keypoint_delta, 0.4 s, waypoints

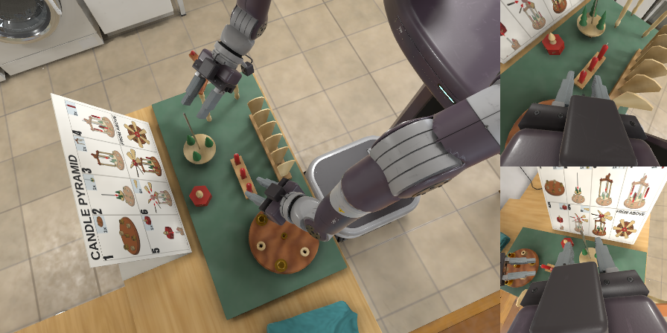R -153 693 406, -58 56 -59, -71 1 70, 43. L -14 829 245, -62 62 49, 62 0 78, 36. Camera 932, -4 94 35, 100 4 0

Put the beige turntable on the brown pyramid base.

R479519479499499499499499499 L482525515
